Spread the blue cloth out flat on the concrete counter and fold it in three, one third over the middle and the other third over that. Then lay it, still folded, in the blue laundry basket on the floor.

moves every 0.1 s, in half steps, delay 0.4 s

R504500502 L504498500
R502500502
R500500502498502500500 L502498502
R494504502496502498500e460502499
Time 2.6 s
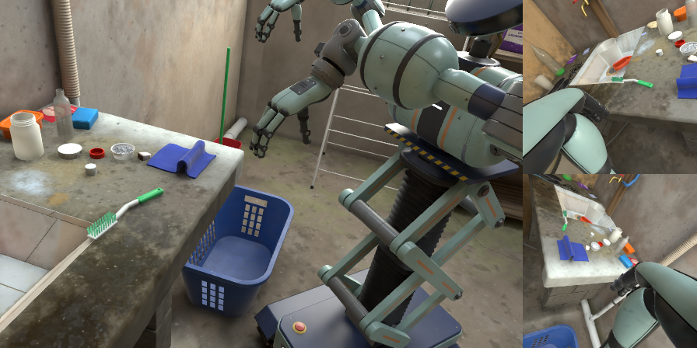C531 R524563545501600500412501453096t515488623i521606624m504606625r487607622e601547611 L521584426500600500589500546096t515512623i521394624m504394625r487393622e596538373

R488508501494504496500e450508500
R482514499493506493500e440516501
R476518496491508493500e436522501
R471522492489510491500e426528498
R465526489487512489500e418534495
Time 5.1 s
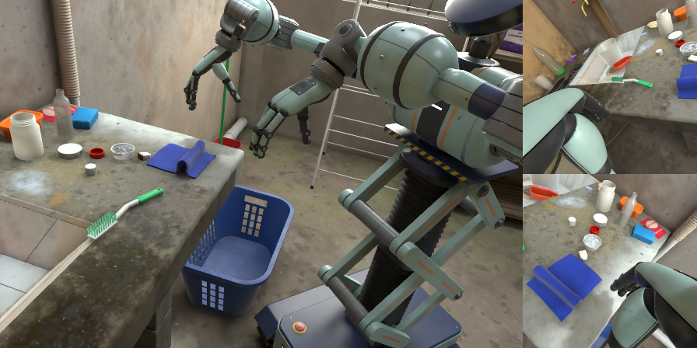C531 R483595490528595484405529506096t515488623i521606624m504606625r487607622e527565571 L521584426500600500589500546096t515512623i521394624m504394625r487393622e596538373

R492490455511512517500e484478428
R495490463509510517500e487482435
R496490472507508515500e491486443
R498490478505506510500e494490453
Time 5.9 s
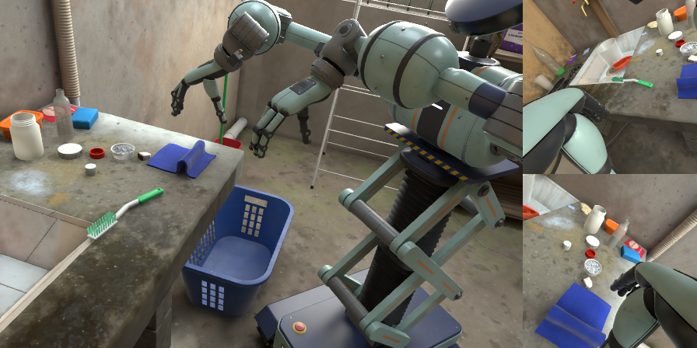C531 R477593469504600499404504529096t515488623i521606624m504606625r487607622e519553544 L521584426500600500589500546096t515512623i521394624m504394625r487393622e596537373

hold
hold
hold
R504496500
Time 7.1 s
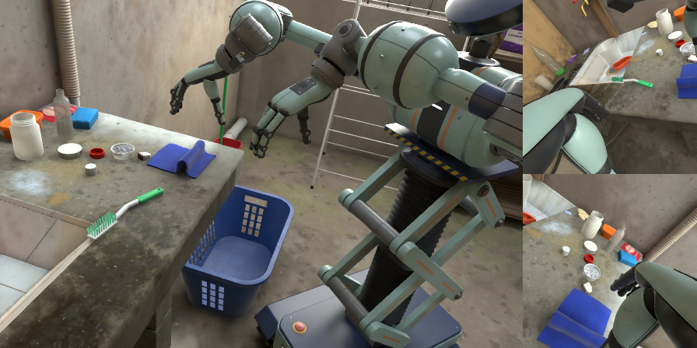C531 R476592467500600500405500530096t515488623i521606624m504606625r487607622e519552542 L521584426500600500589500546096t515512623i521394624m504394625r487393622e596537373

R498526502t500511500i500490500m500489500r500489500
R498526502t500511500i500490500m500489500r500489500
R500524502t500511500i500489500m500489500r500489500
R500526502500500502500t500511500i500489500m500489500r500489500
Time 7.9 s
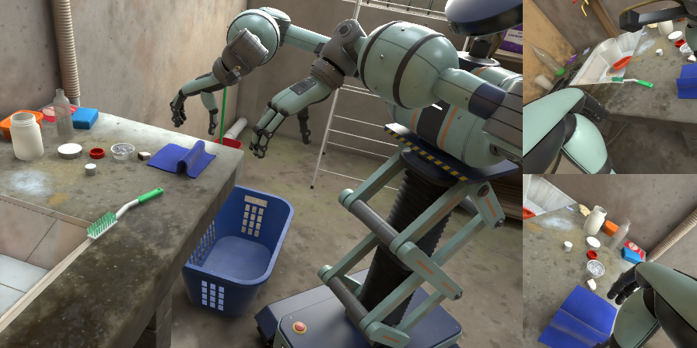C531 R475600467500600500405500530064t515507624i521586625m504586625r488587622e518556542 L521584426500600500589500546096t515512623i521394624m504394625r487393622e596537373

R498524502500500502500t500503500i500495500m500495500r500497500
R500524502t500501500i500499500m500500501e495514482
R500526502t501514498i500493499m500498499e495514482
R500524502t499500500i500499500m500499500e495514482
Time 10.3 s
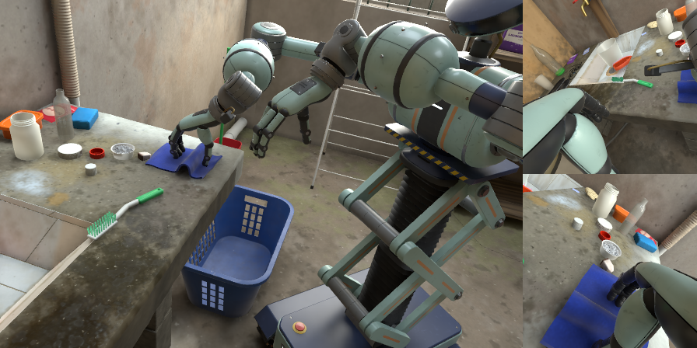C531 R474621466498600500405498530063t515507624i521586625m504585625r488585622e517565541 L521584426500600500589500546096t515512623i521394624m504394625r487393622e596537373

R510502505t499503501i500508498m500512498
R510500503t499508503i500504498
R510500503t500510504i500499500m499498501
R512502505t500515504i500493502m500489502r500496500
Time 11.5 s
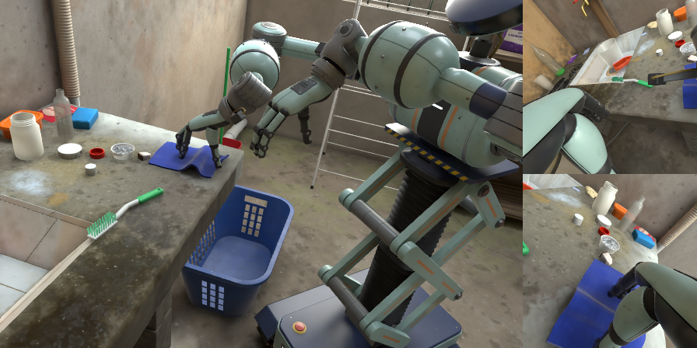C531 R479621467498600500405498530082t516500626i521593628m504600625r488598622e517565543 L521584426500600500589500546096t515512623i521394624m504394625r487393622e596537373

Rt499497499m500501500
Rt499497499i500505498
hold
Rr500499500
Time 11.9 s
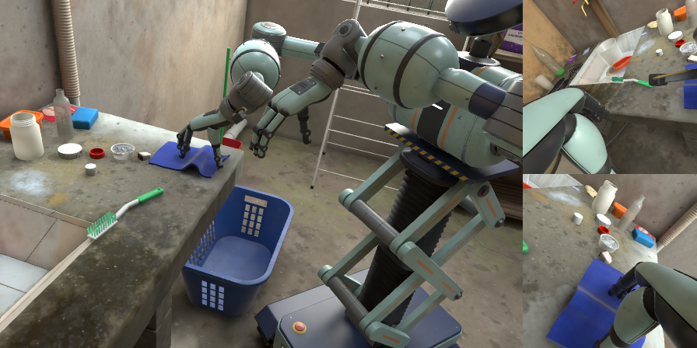C531 R479621468498600500405498530085t516498626i521596627m504600625r488597622e517565544 L521584426500600500589500546096t515512623i521394624m504394625r487393622e596537373

hold
R502498502
R502486502t500498500i500505499m500501501r500502500
R504474502t500497499i500507498m500503500r500506500
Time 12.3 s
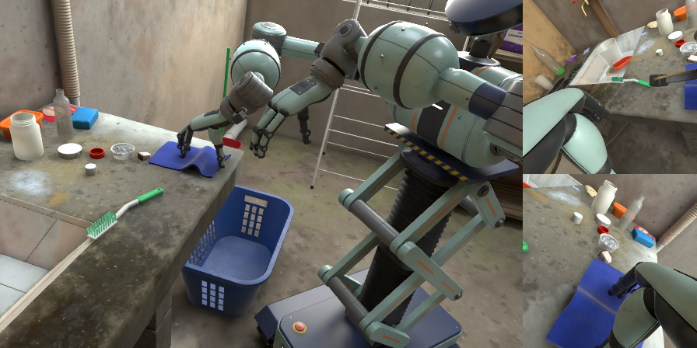C531 R480621468498600500405498530089t515494625i521596627m504601625r488597622e517565544 L521584426500600500589500546096t515512623i521394624m504394625r487393622e596537373

R512454499t500495499i500508498m500504500r500508500
R526440498500500498500i500506498r500508500
R543440495
R553448494500500498500
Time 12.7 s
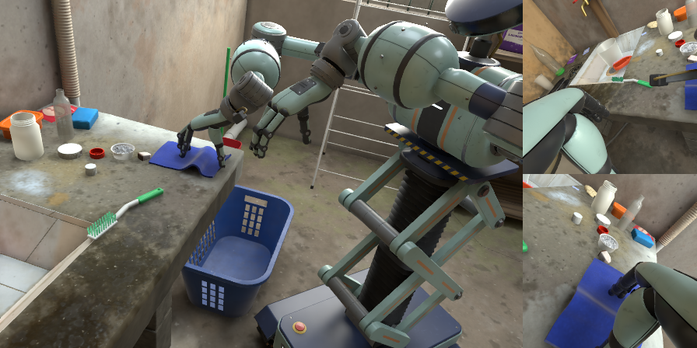C531 R480620468498600500405498530090t515493625i521596627m504601625r488596622e517565544 L521584426500600500589500546096t515512623i521394624m504394625r487393622e596537373

R546464496
R532476497500500498500
R516490499e497496482
Re499494488
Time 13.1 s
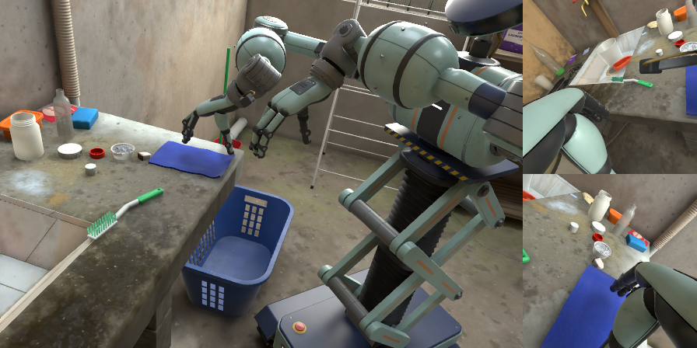C531 R484610468499600500405499530096t515489623i521604625m504605625r488606622e518561544 L521584426500600500589500546096t515512623i521394624m504394625r487393622e596537373

hold
hold
hold
hold
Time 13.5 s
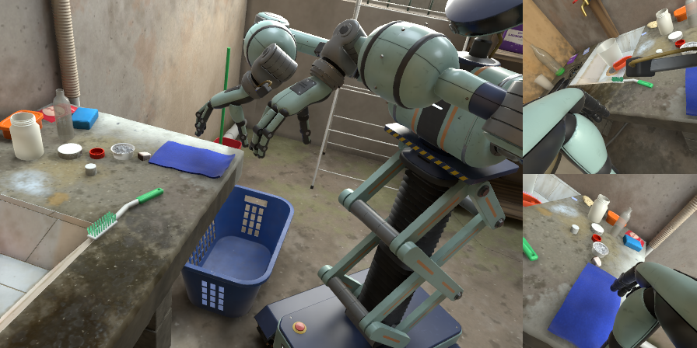C531 R491604467499600500405499530096t515488623i521605624m504605625r488606622e518558543 L521584426500600500589500546096t515512623i521394624m504394625r487393622e596537373

hold
hold
hold
hold
hold
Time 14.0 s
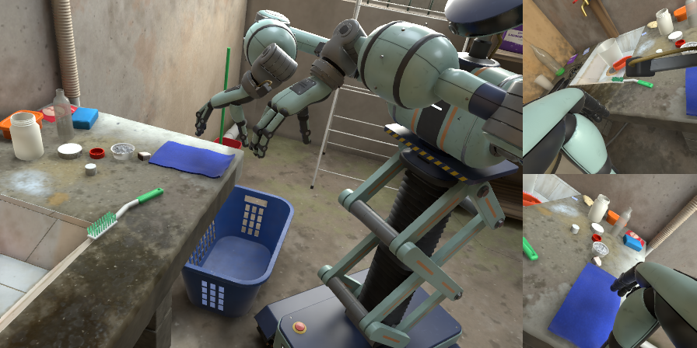C531 R491604467500600500405500530096t515488623i521605624m504605625r488606622e518557543 L521584426500600500589500546096t515512623i521394624m504394625r487393622e596538373

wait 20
R504500500t500506501i500495501m500498500r500498500
R504504500500498500500t500510501i500491501m500494500r500495500
R506510500t500512501i500489501m500491500r500492500
R506514500500496500500t500511500i500489500m500489500r500490500
R506514498500496500500t500511500i500490500m500489500r500489500
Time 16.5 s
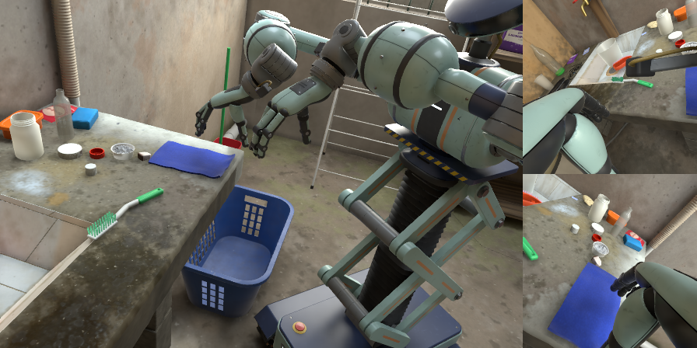C531 R491605467500600500405500530096t515488623i521605624m504605625r488606622e518557543 L521584426500600500589500546096t515512623i521394624m504394625r487393622e596538373

R504514498500496500500t500511500i500489500m500489500r500489500
R504514498500496500500t500511500i500489500m500489500r500489500
R504516498500496500500t500512500i500489500m500489500r500489500
R506516500500496500500t500511500i500489500m500489500r500489500
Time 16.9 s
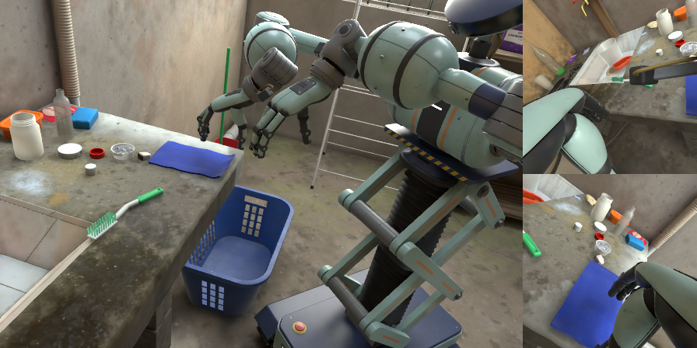C531 R491607467500600500404500528076t515502624i521591626m504595625r488597622e518558544 L521584426500600500589500546096t515512623i521394624m504394625r487393622e596538373

R506514500500496500500i500495500m500489500r500489500
R506514500498496500500t500502500i500496500m500495500r500495500
R504514498t500498500r500495500
R504514500500498500500t500505499i500494499m500499500
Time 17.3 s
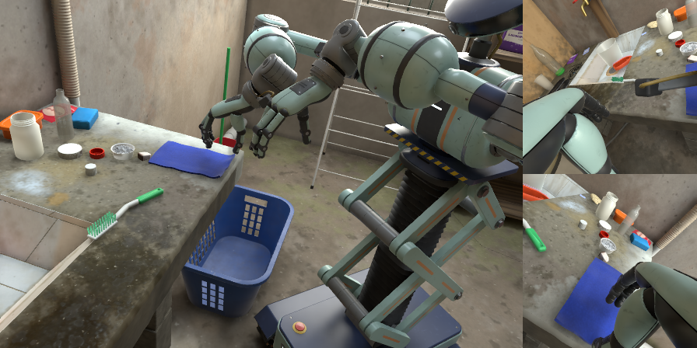C531 R492610466500600501403500526049t515516624i521578626m504581625r488583622e518560544 L521584426500600500589500546096t515512623i521394624m504394625r487393622e596538373

R504514500t499500500i500499500
R504516500500498500500t500502500i500498500
R504516500i500502500m500499500
R502516502
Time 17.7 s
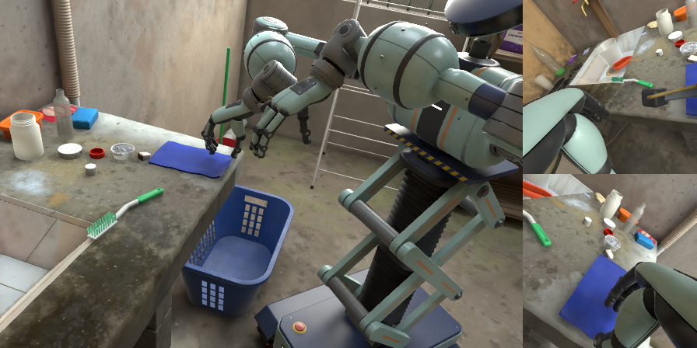C531 R492614466500600500403500523039t515519624i521572626m504574625r488574622e518562544 L521584426500600500589500546096t515512623i521394624m504394625r487393622e596538373

R502514500
R502514500
R504514500
R504512502
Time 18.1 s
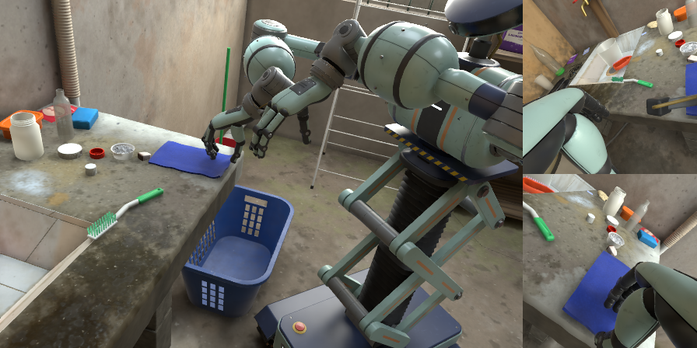C531 R493617466500600500402500522035t515522624i521571625m504573625r488573622e517564544 L521584426500600500589500546096t515512623i521394624m504394625r487393622e596538373

R502506502
hold
hold
Rt500501500i501500500m499499500r500497500
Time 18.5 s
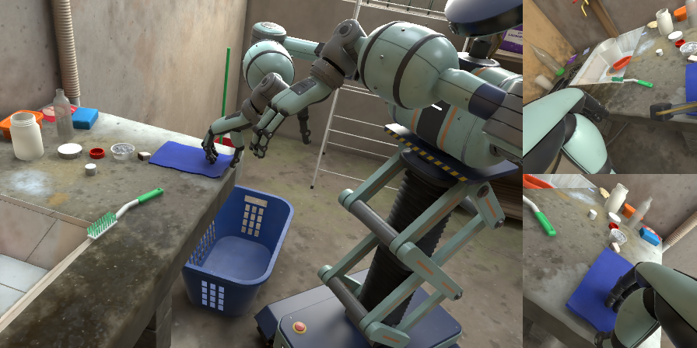C531 R493621466500600500402500522035t515522624i521572625m504572625r488573622e517565544 L521584426500600500589500546096t515512623i521394624m504394625r487393622e596538373

R500502502t500505500i500496500m500496500r500494500
R498502502
R498502504t500504500m500496500r500494500
R498502502t500504500i500496500m500496500r500494500
R498502502t500504500r500494500
R496502504t500504500i500497501m500496501r500494499
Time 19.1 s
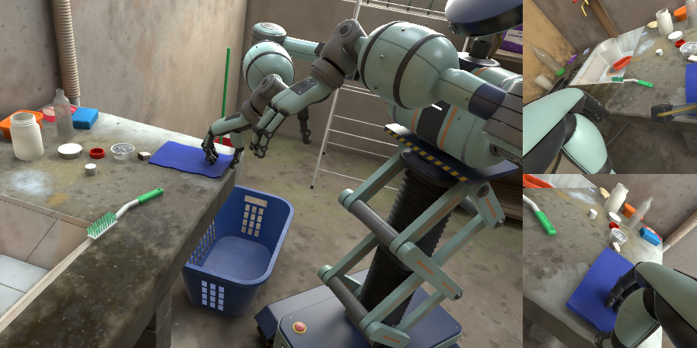C531 R492621466500600500402500522033t515523624i521571625m504571625r488570622e517566544 L521584426500600500589500546096t515512623i521394624m504394625r487393622e596538373

R496502504t500504500i500497501m500497501r500494499
Rt500504500i500496500m500497501r500494500
R498504502t500504500i500495500m500496500
R496504504t500505500i500495500m500496500r500495500
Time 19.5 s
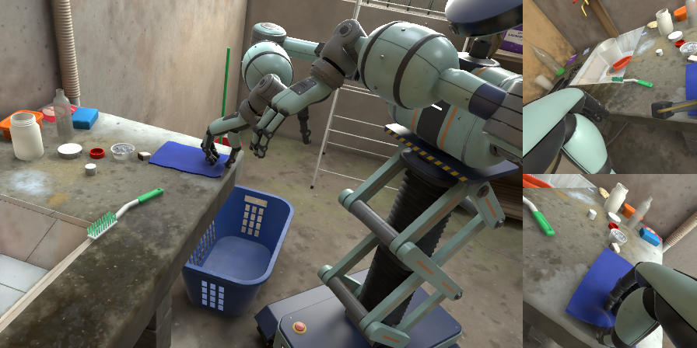C531 R491621466500600500403500522022t515528624i521566625m504566624r488563622e517566544 L521584426500600500589500546096t515512623i521394624m504394625r487393622e596538373

R496504504t500505500i500495500m500496500r500494500
R498504502t500505500i500495500m500496501
R498504502t500506500i500495500m500496501r500495500
R498504504t500508499i500495500m500496500r500496500
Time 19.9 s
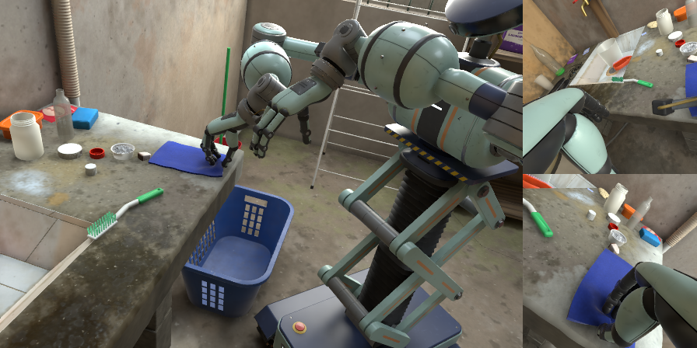C531 R490621466500600500403500522013t515532624i521561625m504561625r488556622e517566545 L521584426500600500589500546096t515512623i521394624m504394625r487393622e596538373

R498504504t500503499i500494500m500495500
Ri500493499m500494500
Ri500493498
Rt500507498i500496498m500498499
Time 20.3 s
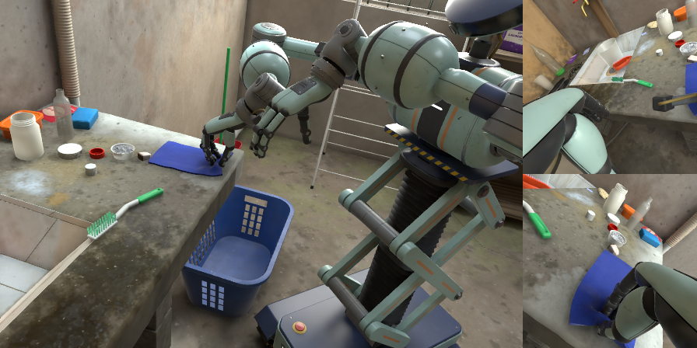C531 R489621467500600500403500522007t515534625i521556626m504557625r488551622e517566545 L521584426500600500589500546096t515512623i521394624m504394625r487393622e596538373

Rt500514496i500496498m500498498
Rt501521495i500494498m500497498
R502498502500500500500t501524493i499492497m500495498
R502492502i499493497
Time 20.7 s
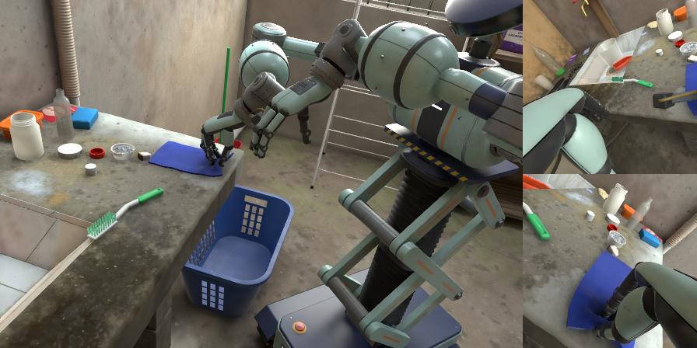C531 R488621467500600500403500522006t515531626i521550626m504552626r488547622e517566545 L521584426500600500589500546096t515512623i521394624m504394625r487393622e596538373

R502486502t501521493i499491497
R498472502
R492460501
R480462504t501520493
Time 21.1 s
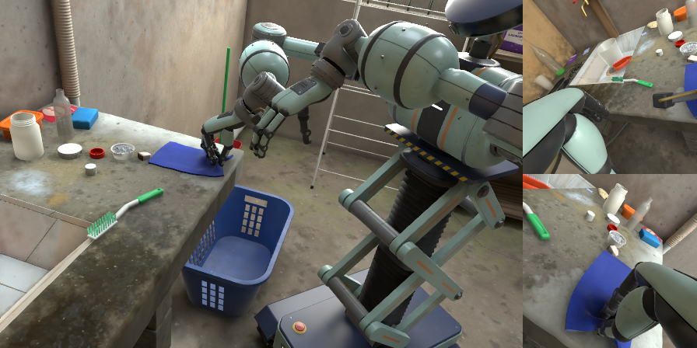C531 R488620467500600500402500522000t515534626i521550625m504550625r488547622e517566545 L521584426500600500589500546096t515512623i521394624m504394625r487393622e596538373

R469472506
R461486509
R459498509
R463514509
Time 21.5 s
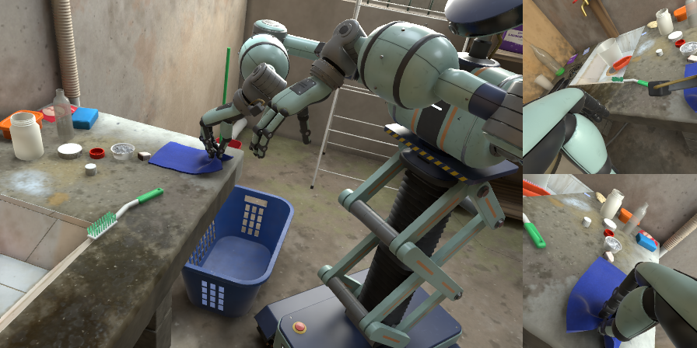C531 R487615467500600500402500522000t516536625i522551626m504550625r488547622e518564546 L521584426500600500589500546096t515512623i521394624m504394625r487393622e596538373

R471524506
R484524505
R496518502
hold
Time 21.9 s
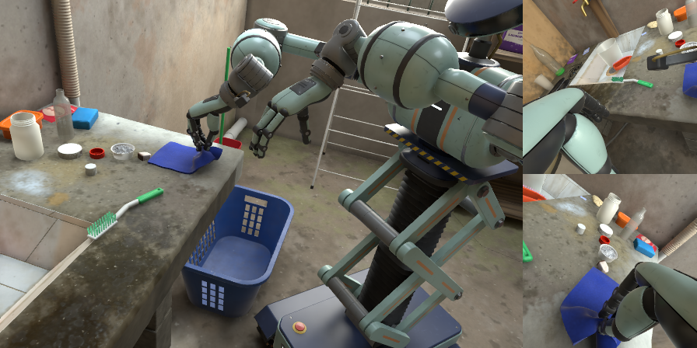C531 R479613468500600500403500522000t516536625i522551626m504550625r488547622e518563546 L521584426500600500589500546096t515512623i521394624m504394625r487393622e596538373

R504504500
hold
hold
R500502502t501516494i498492497m501499499r500502500
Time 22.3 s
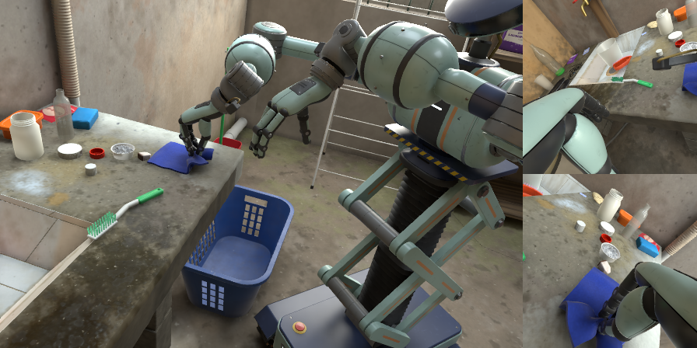C531 R475617469500600500403500522000t516536625i522551626m504550625r488547622e518566546 L521584426500600500589500546096t515512623i521394624m504394625r487393622e596538373

R496502502t500505497i499506501m500508500r500507500
R494500503t500491499i499515500m500514500r499517500
R494500503t500486499i500517499m500516500r500519500e497498486
R494500503t500483500i499517499m500515500r500514500
R494498503t500487500i500510499r501509500
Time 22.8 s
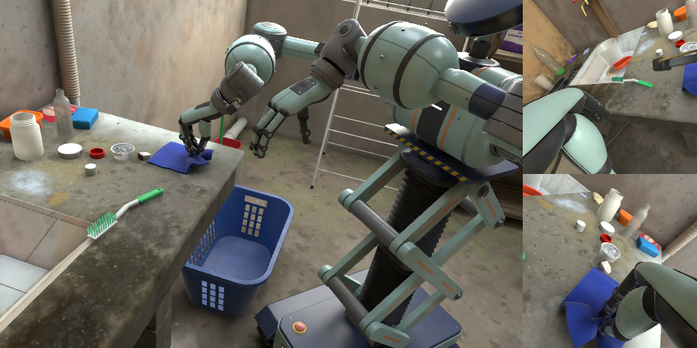C531 R474617469500600500402500522000t516536625i522551626m504550625r488547622e518566546 L521584426500600500589500546096t515512623i521394624m504394625r487393622e596538373

R494498503t500491500i500504500r500506500
R492498503
R488494505
R483490507t500502500
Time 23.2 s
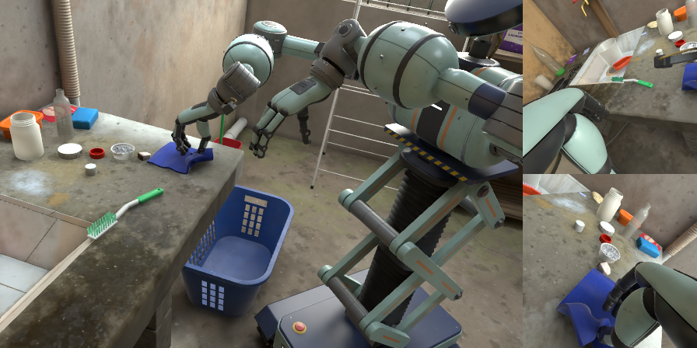C531 R473618469500600500402500522022t515528624i521565626m504565625r487564622e518565546 L521584426500600500589500546096t515512623i521394624m504394625r487393622e596538373

R477476510t500505500
R473464514
R478454518
R488452521
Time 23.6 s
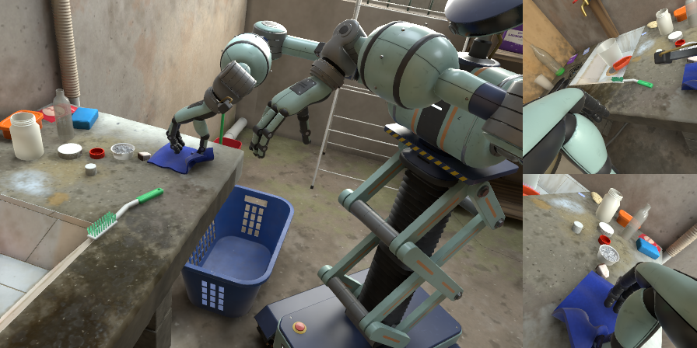C531 R470618470500600500402500522040t515517624i521572625m504572625r487572622e518565546 L521584426500600500589500546096t515512623i521394624m504394625r487393622e596538373

R495456518
R497468514
R500482506
hold
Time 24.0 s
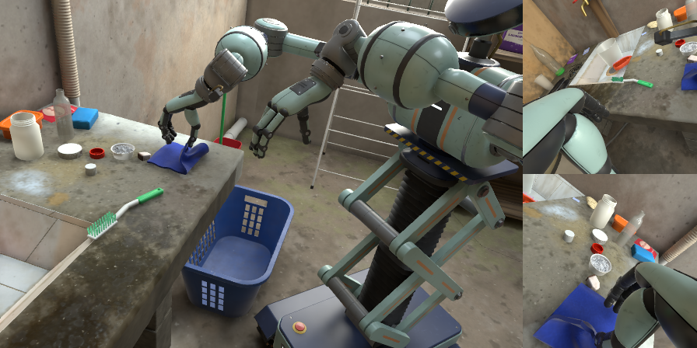C531 R465613472500600500402500522036t515521624i521571625m504572625r487572622e518563547 L521584426500600500589500546096t515512623i521394624m504394625r487393622e596538373

hold
hold
R500504498500508500500i500498500m500499500r500498500
R497510494500516500500t500504500i500495500m500496500r500494500
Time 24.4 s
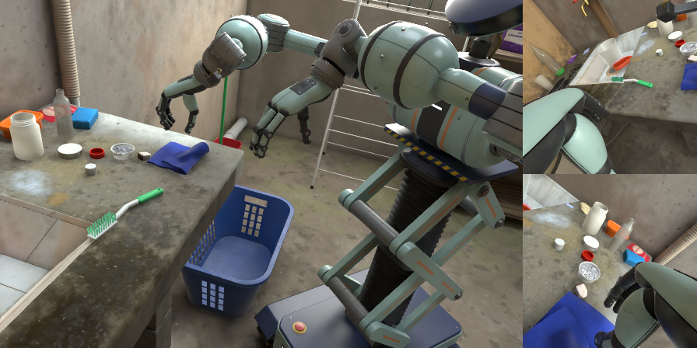C531 R464605475500600500402500522035t515522624i521571625m504572625r487572622e519561549 L521584426500600500589500546096t515512623i521394624m504394625r487393622e596538373

R491518487500528498500i500495500
R487524485500536498500i500496500m500496500e486506425
R485528483500540498500t500503500m500497500
R485530485500540500500t500501500m500501500
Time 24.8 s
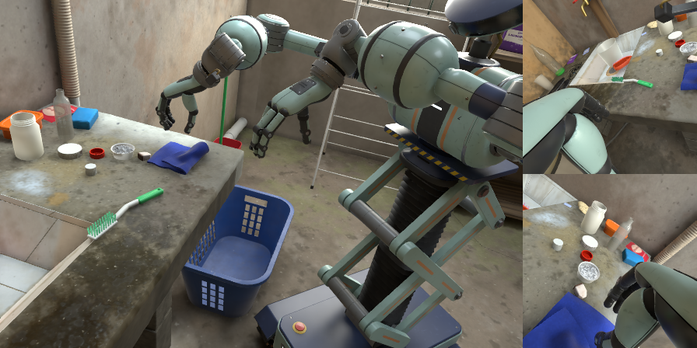C531 R463605475500600500403500526034t515522624i521571625m504571625r487571622e519561549 L521584426500600500589500546096t515512623i521394624m504394625r487393622e596538373

R489538485500536500500t500505499i500496499m500499500
R491546487500532500500t500501500i500499500
R495546494500520500500t500501500i500499500m500499500
R500538498t500505499i500498499m500498499
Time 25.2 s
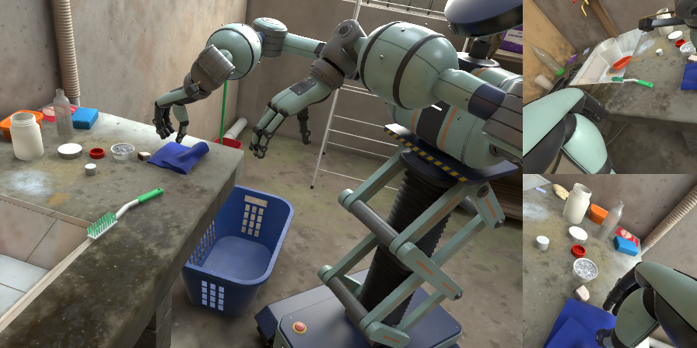C531 R460610471502600500413502549025t515526624i521566625m504567625r487566622e517561538 L521584426500600500589500546096t515512623i521394624m504394625r487393622e596538373

R504522502t500498500i500501500m500501500
Rt500503500i500498500m500499500r500496500 L504498502
Rt501507499i500496499m500499500r500495500
Rt501511498i500493499m500497500
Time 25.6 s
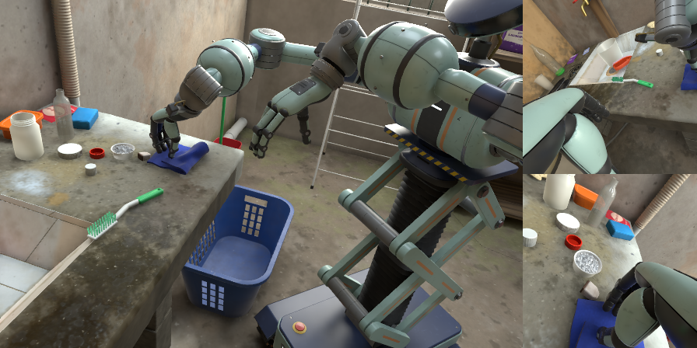C531 R458620469502600499424502565023t515528624i521564625m504566625r487566622e516566529 L521584426500600500589500546096t515512623i521394624m504394625r487393622e596538373

Ri500495498
R504508502t501500500i500503501m500504501r500505500
R506508500t500484502i500516501m500514501r500514501
R508506499t499474502i500522501m500515501r500518500
